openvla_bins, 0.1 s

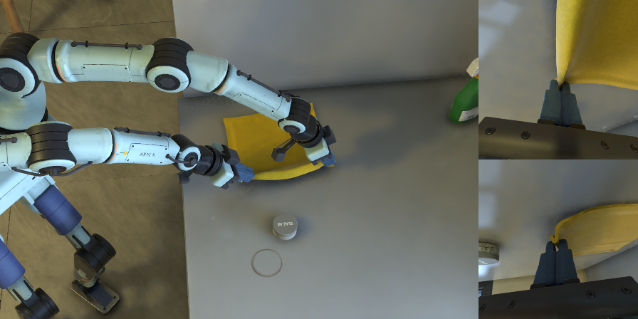R 18 36 1707, 64 23 73, -33 -78 53, 5. L 219 -1 1732, 44 43 79, -20 -81 55, 4. Camera 2090, -1 -56 -83

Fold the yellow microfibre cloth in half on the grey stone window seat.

128 129 124 128 128 128 18 128 130 124 128 128 128 0
